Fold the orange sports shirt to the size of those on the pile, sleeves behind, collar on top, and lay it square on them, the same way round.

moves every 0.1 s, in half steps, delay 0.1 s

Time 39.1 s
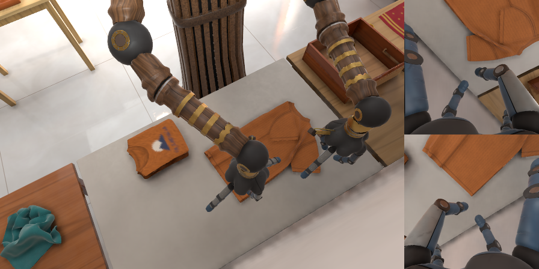C564 R517719306500600500556500417030t500475679i646500658m500525679r354500658e443613373 L596719335500600500438500579029t500525679i645500659m500476679r354500657e578634438

hold
hold
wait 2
L499496504
hold
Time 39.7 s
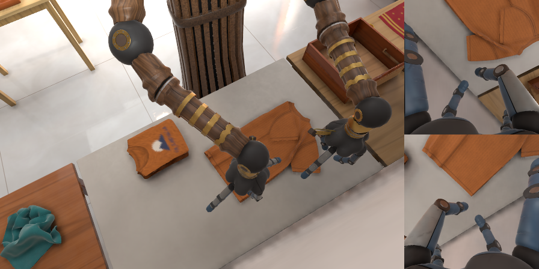C564 R517719306500600500556500417030t500475679i646500658m500525679r354500658e443613373 L596719335500600500438500579029t500525679i645500659m500476679r354500657e578634438

hold
hold
R500500503 L500500503
R500510503e513506492 L500510503e504504488
R499526504e512520494 L500526503e504520488
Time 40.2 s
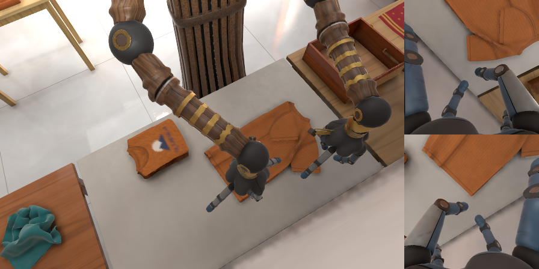C564 R517719306500600500556500417030t500475679i646500658m500525679r354500658e444613373 L596719335500600500438500579029t500525679i645500659m500476679r354500657e578634438

R499538502e512536497 L500538503i502500498e503530490
R499546502e517542500 L500546503e502530487
R500546503e517540500 L500546503e502530487
R502542504e516538499 L500542503e501530488
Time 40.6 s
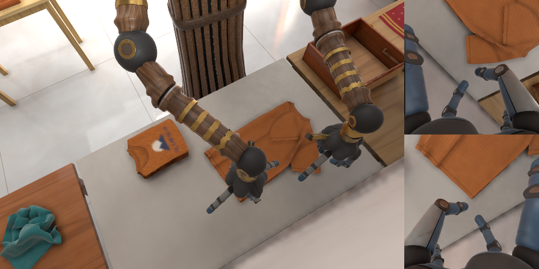C564 R517729306500600500556500417030t500475679i646500658m500525679r354500658e444620372 L596729335500600500438500579029t500525679i644500659m500476679r354500657e578641438

R500534503e512538497 L499536504e503532490
R499536504e513538500 L499538504e503532490
R500534503e512536497 L500536503e503530490
R500536503e514538498 L500536503e501530488
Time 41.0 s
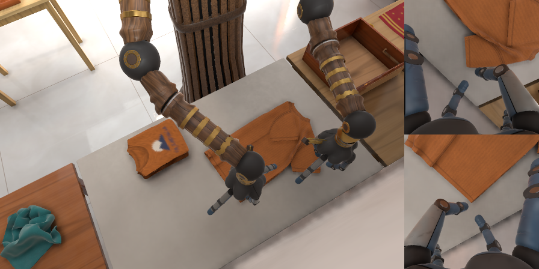C564 R517738306500600500556500417030t500475679i646500658m500525679r354500658e444629373 L596738335500600500438500579029t500525679i644500659m500476679r354500657e578650438

R499536502e514538498 L500536503e501530488
R500536503e514536498 L500536503e503530490
R500534503e512536497 L500534503e503530490
R499532504e510536497 L500532503e503530490
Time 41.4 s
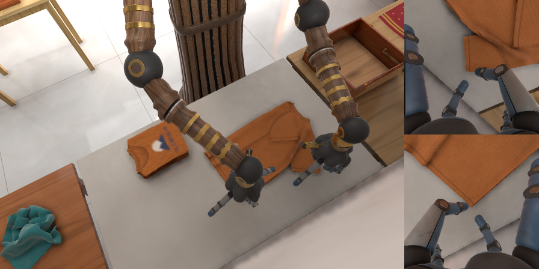C564 R517747306500600500556500417030t500475679i646500658m500525679r354500658e444638373 L596747335500600500438500579029t500525679i644500659m500476679r354500657e578658437

R499524504e505534496 L500524503e502532491
R500510503e508520496 L500512503e502518491
hold
hold
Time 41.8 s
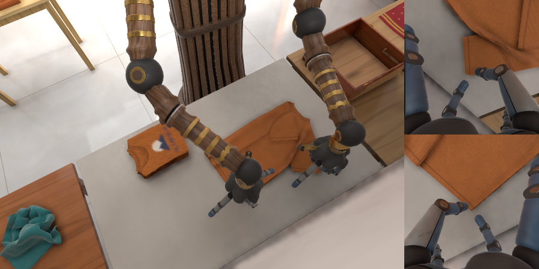C564 R517751306500600500556500417030t500475679i646500658m500525679r354500658e443645372 L596751335500600500438500579029t500525679i644500659m500476679r354500657e578666438

hold
hold
R499502502 L500502503
R499504502 L500504503
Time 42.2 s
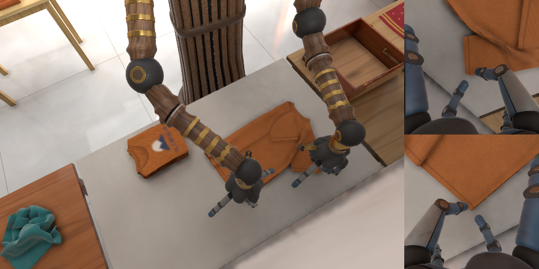C564 R517751306500600500556500417030t500475679i646500658m500525679r354500658e444645372 L596752335500600500438500579029t500525679i644500659m500476679r354500657e578666438

R500508503 L500508503
R500512503 L500512503
R500516503 L499516504
R500518503 L499520504
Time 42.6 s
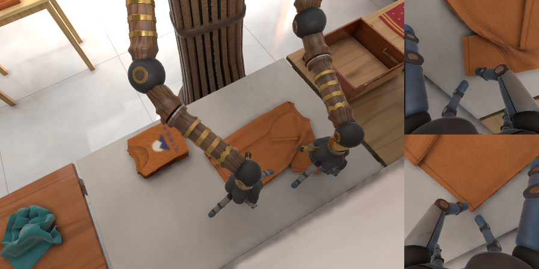C564 R517754306500600500556500417030t500475679i646500658m500525679r354500658e445646373 L596754335500600500438500579029t500525679i644500659m500476679r354500657e578666437

R500520503 L499520502
R500522503 L499522502
R500522503 L499520504
R500520503 L501520506
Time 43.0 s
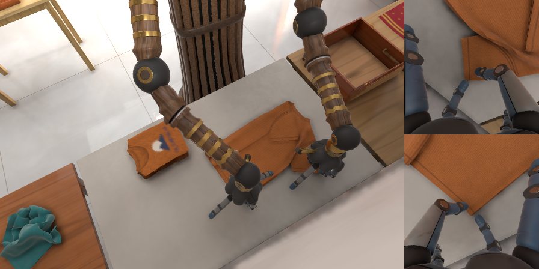C564 R517759306500600500556500417030t500475679i646500658m500525679r354500658e448647374 L596759335500600500438500579029t500525679i644500659m500476679r354500657e578665436

R499516504 L500518503
R498514503 L500514503
R499508502 L500508503
R500504503 L499504504
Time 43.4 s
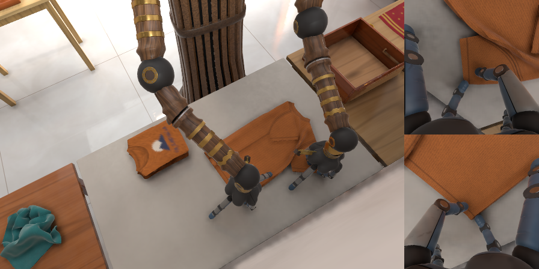C564 R517763306500600500556500417029t500476678i646500658m500525679r354500658e451648375 L596763335500600500438500579029t500524679i644500659m500476678r354500657e578664435

L499504504
Rt500499501
Rt500498501 Lt500501501m499499501
hold
Rt500501501m500497500 Lt500499501i502500498m500501501
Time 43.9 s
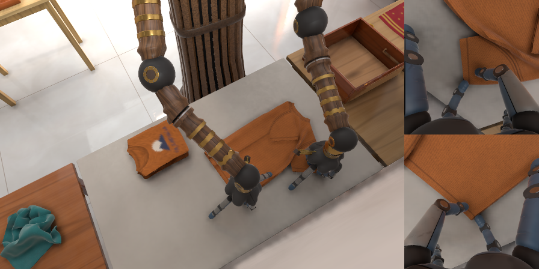C564 R517763306500600500556500417029t500476678i646500658m500525679r354500658e452648375 L596763335500600500438500579028t500524679i644500659m500476678r354500657e578663434

Rt500503501m500495500 L499504504t500496500m500504500
R498504506 L498504506t500495500
Rt500504501m500495500 L497504508t500495500m500505500
R498504506t500499501m500495500 L497504508t500496500m500504500
R497504508m500495500 L497504508t500496501m500504501
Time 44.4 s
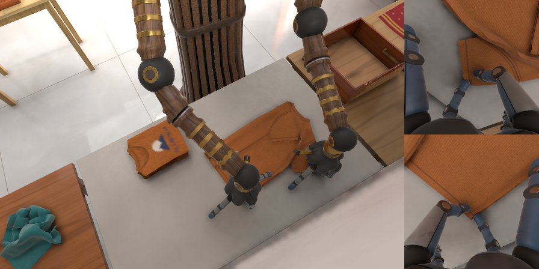C564 R517763306500600500556500417020t500481678i646500658m500520679r354500658e451648375 L595763335500600500438500579019t500519678i643500660m500480678r354500657e578664435

R497504508m500494500 L497504508t500496501m500504501
R496504509m500494500 L497504508t500496501m500504501
R496504509m500494500 L496504509t500495500m500505500
R496504509m500494500 L497504510t500495500m500505500
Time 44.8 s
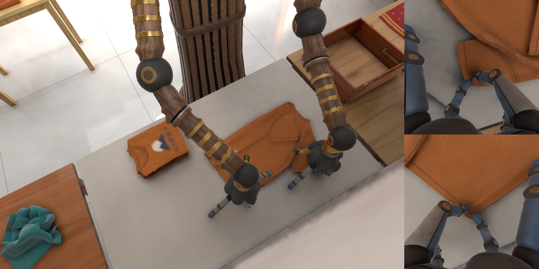C564 R517763307500600500556500417013t500481678i646500658m500514679r354500658e449649375 L595763336500600500438500579008t500513679i643500660m500486679r354500657e577665436

R494504511m500494500 L497504510t500495500m500505500
R496504512m500493501 L497504508t500495500m500505500
R497504510m500493501 L497506508t500494500m500501499
R497504508t500500501m500494500 L497506508t500492498m500508496
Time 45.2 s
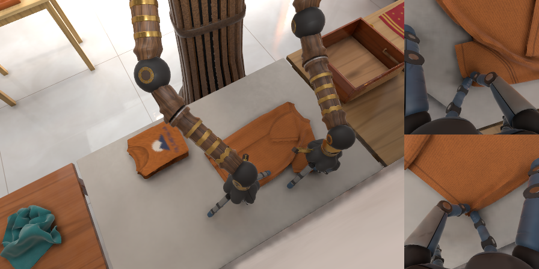C564 R516763308500600499556499417006t500481678i646500658m500507680r354500658e448649376 L594763337500600499438501579000t500509680i643500660m500489680r354500657e577666437

Rt500509496i497500502m500487490r502500502 Lt500485491i499500500m500522487r505500505
Rt500519490i494500505m500473480r505500505 Lt500478484i496500503m500535477r508500506
Rt500523486i492500506m500467474r509500508 Lt500475481i493500506m500539472r508500506
Rt500521487i492500506m500467476r509500507 Li494500505r508500506
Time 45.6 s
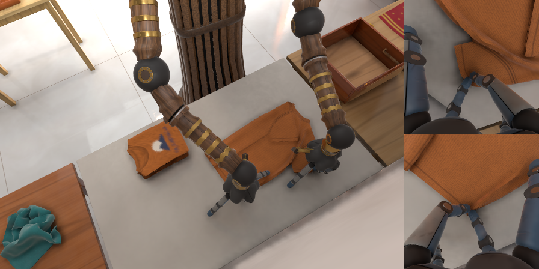C564 R515763308500600500556500417000t500483678i643500660m500502679r356500660e447650376 L594763337500600499438501579000t500507680i639500664m500489680r357500661e577666438

Ri492500506r508500506 Lt500474482i495500503m500537473r508500506
Ri492500505r508500506 Li495500503r508500505
Ri492500505m500468475r508500505 Lr508500505
Ri492500505r508500505 Li501500499r508500505
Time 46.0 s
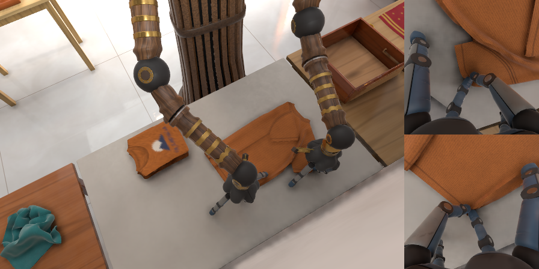C564 R516763308500600500556500417000t500483678i633500667m500502679r366500668e447649376 L594763337500600500438501579000t500508680i628500672m500489680r368500668e577666438

Ri492500505r505500503 Lr508500505
Ri492500505r506500503 Lr509500505
Ri491500504 Lr508500504
Ri492500504r505500502 Lr507500503
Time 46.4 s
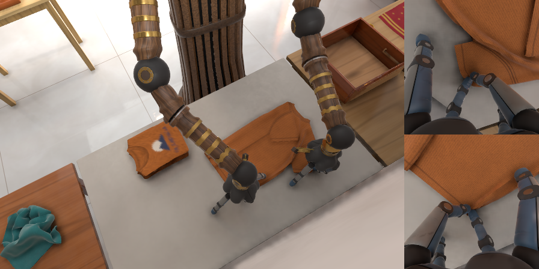C564 R516763308500600500556500417000t500483678i624500673m500502679r374500672e447649376 L594763337500600500438501579000t500508680i624500674m500489680r377500674e577666438

Ri494500503r505500502
Rr505500502
Rr505500502
hold
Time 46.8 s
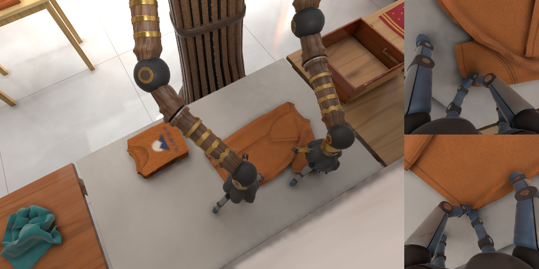C564 R516763308500600500556500417000t500483678i616500677m500502679r382500676e447649376 L594763337500600500438501579000t500508680i624500674m500489680r384500677e577666438

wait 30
L500504507
R498500506 L498500509
R498498506498500499500 L498494509
R498494506e497496498 L501488508498502499500
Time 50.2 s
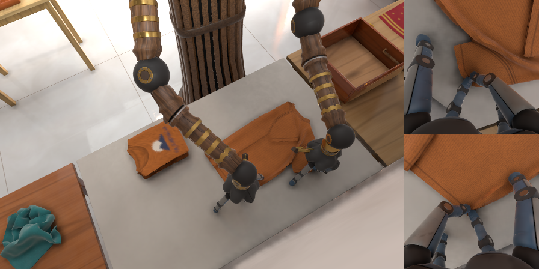C564 R515763308500600500556500417000t500483678i616500677m500502679r384500677e447650376 L594763338500600500438500579000t500508680i624500674m500489680r384500677e577667438

R498490506497500498500e494496495 L501482508497502498500
R501488506 L501476508497500498500
R498488506497500498500 L502474507497500498500
R499486504497500498500 L504476508497502498500
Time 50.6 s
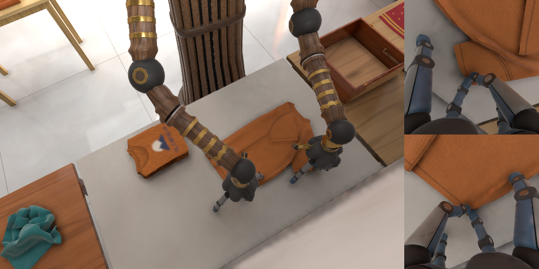C564 R515761309502600498556497417000t500483678i615500677m500502679r384500677e443649376 L594758339502600498439503579000t500508680i623500674m500489680r384500677e576670442

R499488504497500498500 L504478508
R499490504 L502478507498500499500
R499490504497500498500 L502480507497500498500
R500490503 L501484506
